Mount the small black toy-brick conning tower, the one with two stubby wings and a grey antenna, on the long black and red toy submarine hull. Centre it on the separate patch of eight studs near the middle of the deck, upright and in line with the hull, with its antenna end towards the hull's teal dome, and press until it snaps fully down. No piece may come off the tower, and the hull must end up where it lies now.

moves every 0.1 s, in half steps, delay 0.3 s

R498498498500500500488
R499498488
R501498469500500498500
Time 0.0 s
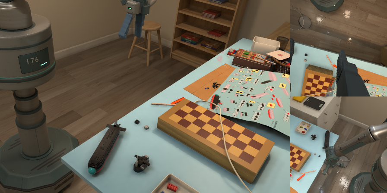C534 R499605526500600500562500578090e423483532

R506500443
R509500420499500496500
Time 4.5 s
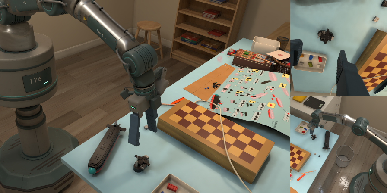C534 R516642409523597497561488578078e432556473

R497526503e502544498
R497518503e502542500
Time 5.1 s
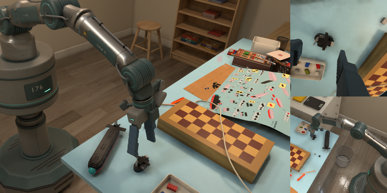C534 R516652409523597497561488578078e432567473

hold
R493516497
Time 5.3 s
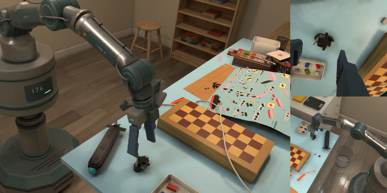C534 R516652409523597497561488578078e432568473

R492536492502500502500
R493554487503500503500
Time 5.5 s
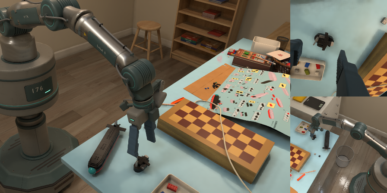C534 R516652409523597497561488578078e432568473

R497562488503500503500
R501558496
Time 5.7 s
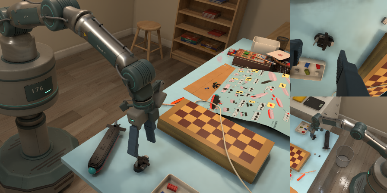C534 R516652409523597497561488578078e432568473

R504546501
R505528503
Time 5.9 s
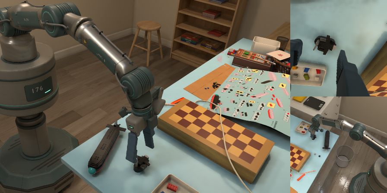C534 R515659407521598498562488578078e433575471

R503518503
R500508502
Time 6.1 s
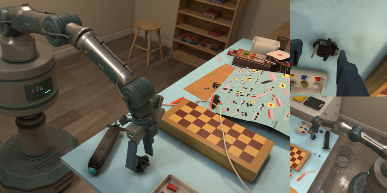C534 R516666406520598499562488578078e434582470

hold
R497498503
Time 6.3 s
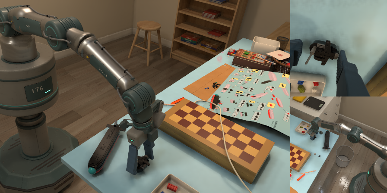C534 R516670406520598499562488578078e434585469

hold
R497498503500500500484
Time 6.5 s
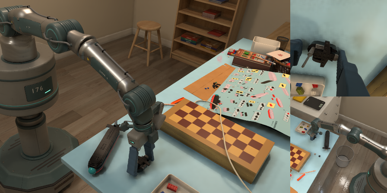C534 R517671406520598499562488578078e435587469

hold
hold
hold
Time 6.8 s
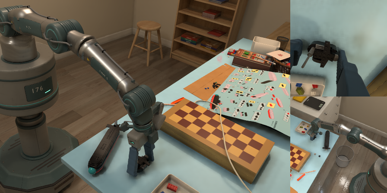C534 R517672406520598499562488578078e435587469

R497494503
R497480503
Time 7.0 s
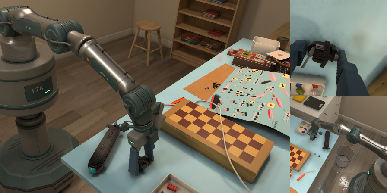C534 R517672406520598499562488578065e435587469

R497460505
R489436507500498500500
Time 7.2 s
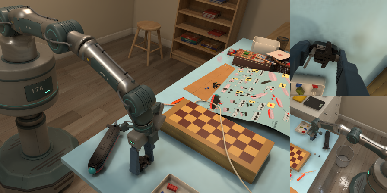C534 R517672406520598499562488578065e435587469

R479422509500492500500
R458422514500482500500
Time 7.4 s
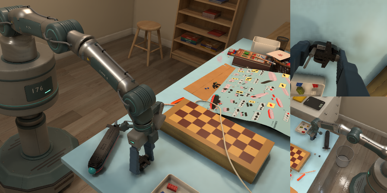C534 R517670406520598499562488578065e435586469

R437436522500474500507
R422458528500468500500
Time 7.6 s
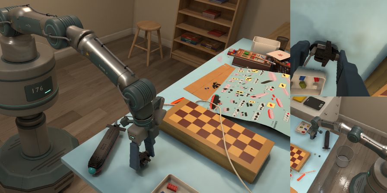C534 R516664406520598499561488578065e434581470

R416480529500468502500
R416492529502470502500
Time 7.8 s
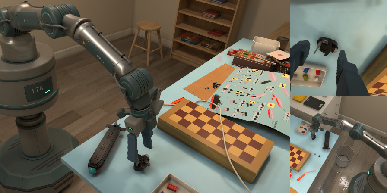C534 R512656407521598500556488582065e431570471

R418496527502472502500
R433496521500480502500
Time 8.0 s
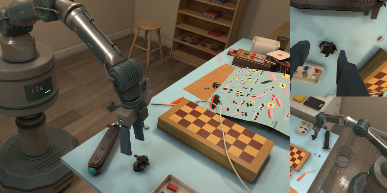C534 R504651410521598502546488588065e426558472

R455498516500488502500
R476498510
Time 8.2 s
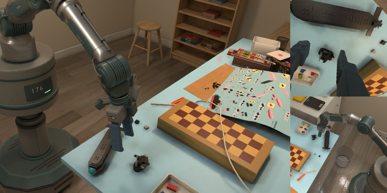C534 R497650413521598504538488592065e421550474

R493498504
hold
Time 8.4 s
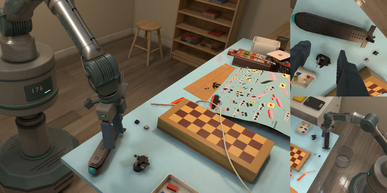C534 R488650416520598507528488595062e417544474

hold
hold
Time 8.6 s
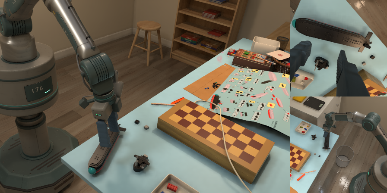C534 R485650417520598507526488596062e416543475

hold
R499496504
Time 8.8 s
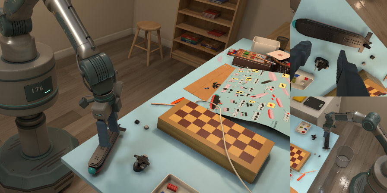C534 R485650417519598508526487596062e416543475

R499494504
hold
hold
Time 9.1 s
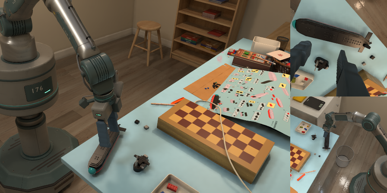C534 R485650417519598508526487596062e416543475

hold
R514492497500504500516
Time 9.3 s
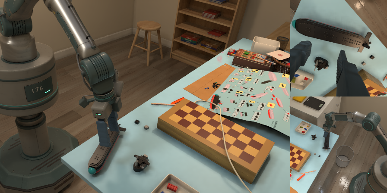C534 R485650417519598508526487596062e416543475

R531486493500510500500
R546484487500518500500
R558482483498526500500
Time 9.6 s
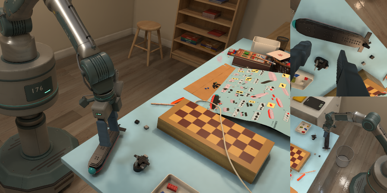C534 R485650417519598508526487596062e416542475

R562482482498528500500
R562484484500530500500
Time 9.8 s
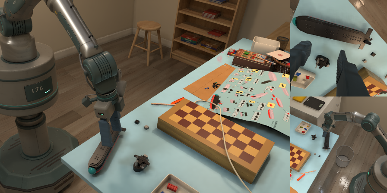C534 R488649416519598507529487595063e417544475

R563492482500528500500
R563500482500524500500
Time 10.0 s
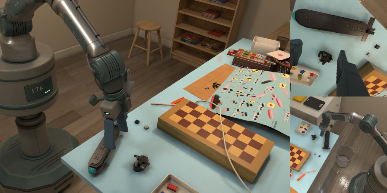C534 R494647414519598505538488592078e420548474

R552506486498516498500
R535508492
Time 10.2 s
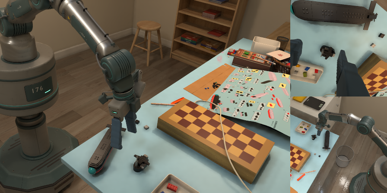C534 R501646412519598503548488587078e424553474

R516504498
hold
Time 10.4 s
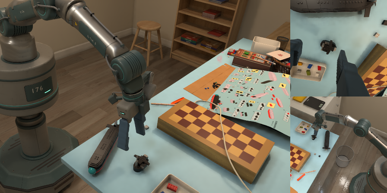C534 R507645410519598502555488583078e428562473

hold
hold
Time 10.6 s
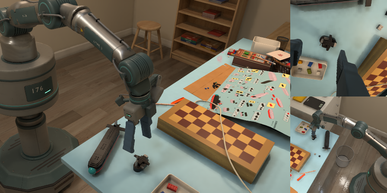C534 R513647408519598500559488580078e431567472

R498514500
R500532498
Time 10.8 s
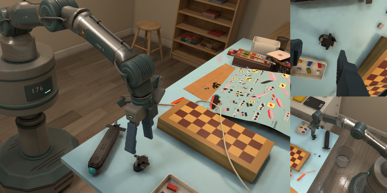C534 R513647408520598500559488580078e431568472

R502550498
R502556500500500500500
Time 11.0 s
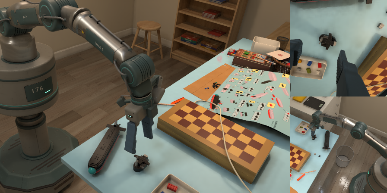C534 R513647408520598500559488580078e431568472

R502562502
R504560501
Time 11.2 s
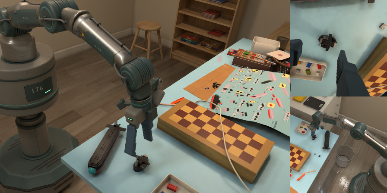C534 R513651408520598500559488580078e432570471

R507548503
R505532503
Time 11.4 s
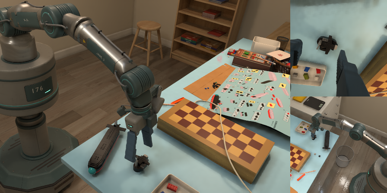C534 R514657407520598500559488580078e432574471

R503522503
R500516502
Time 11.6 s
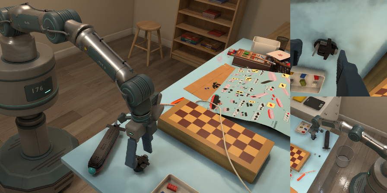C534 R515665407519598500559488580078e433579470

R498508502
R498500502
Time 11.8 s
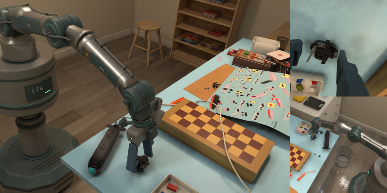C534 R515668407519598500559488580078e434583470

hold
hold
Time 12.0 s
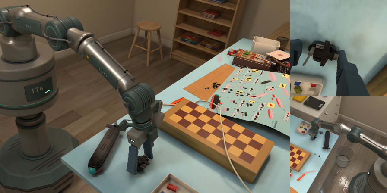C534 R516670407520598500559488580078e435585470

hold
hold
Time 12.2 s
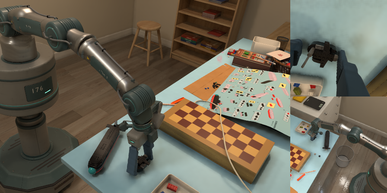C534 R516671407520598500559488580078e435585469

R495496503
hold
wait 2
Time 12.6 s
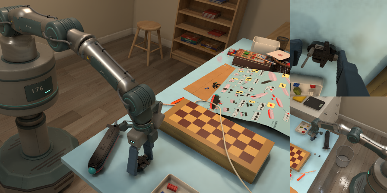C534 R516671407520598500559488580078e435585470

hold
R497498503500500500484
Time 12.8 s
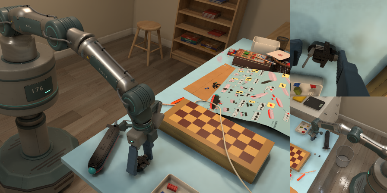C534 R516671407520598500559488580078e434584470

hold
hold
R498498502
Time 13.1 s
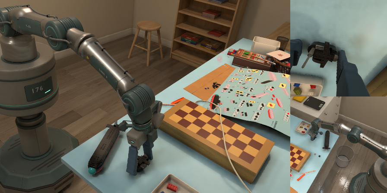C534 R516671407520598500559488580078e434585470

R498496502
R497482503
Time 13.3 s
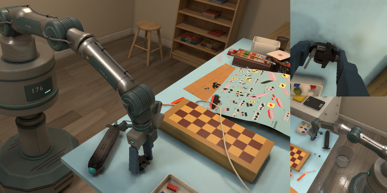C534 R516671407520598500559488580065e434585469

R497462503
R491438504500498500500
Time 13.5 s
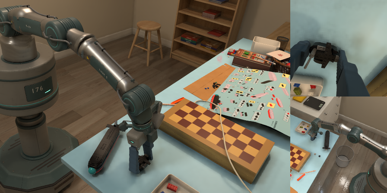C534 R516671407520598500559488580065e435585469

R481424508500494500500
R462422515500484500500
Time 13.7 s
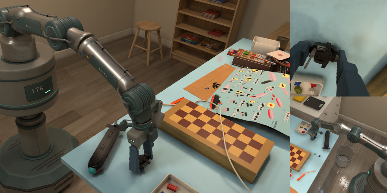C534 R516670407519598500559488580065e434584470

R439432520500476500500
R421454524500472500500
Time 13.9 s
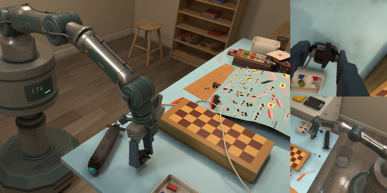C534 R515662407520598500558488581065e434580470

R414476526500470500500
R414490528500470502500
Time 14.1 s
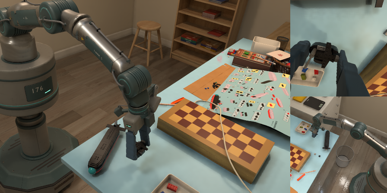C534 R510654409520598501552488585065e431570471

R418494527500474502500
R435496521502482502500
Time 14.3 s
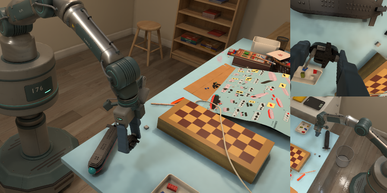C534 R501650412520598503542488590065e426557473

R454498515502490502500
R477498507500496502500
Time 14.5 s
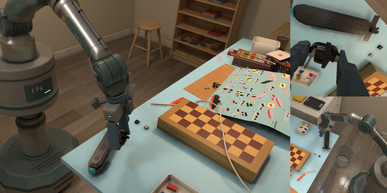C534 R494650414519598505534489593065e421549474

R493498506
hold
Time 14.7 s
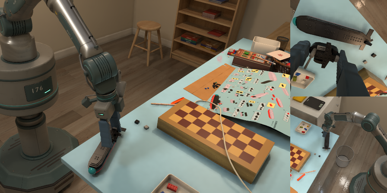C534 R487650416519598507527488596065e417544475

hold
hold
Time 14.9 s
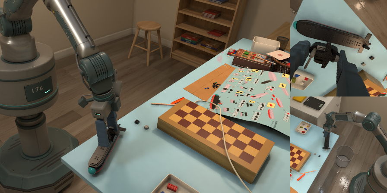C534 R484650417519598507525488596065e415542475

hold
hold
R500498500
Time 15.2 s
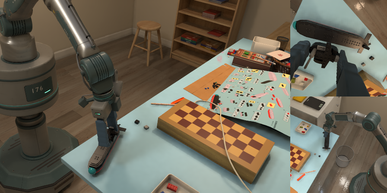C534 R484650417518598507525488596065e415542475

hold
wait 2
R485506507
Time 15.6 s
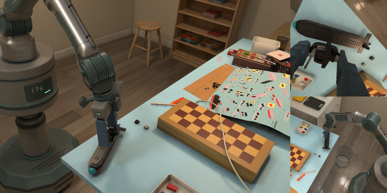C534 R484650417518598507525488596065e416542475

R474518512
R476532510
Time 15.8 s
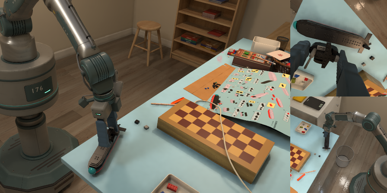C534 R484650417518598507526488596065e416542475

R483538506
R491532504
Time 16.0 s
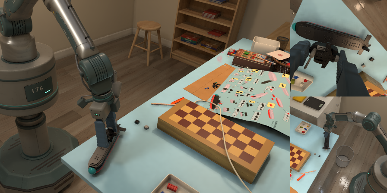C534 R482652418518598507526488596065e415542475

R495518503
R497510503
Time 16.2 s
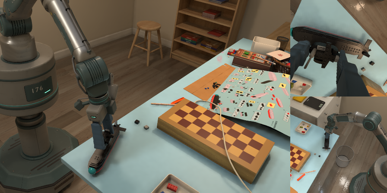C534 R480656418518598507525488596065e415541475

R498508502
hold
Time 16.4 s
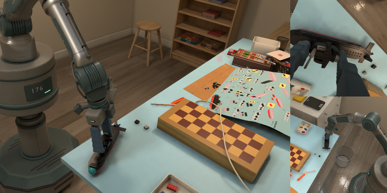C534 R479659419518598507525488596065e415543474

hold
hold
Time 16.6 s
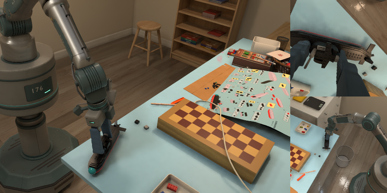C534 R479660419518598507525488596065e415543474

R500498502500500500504
hold
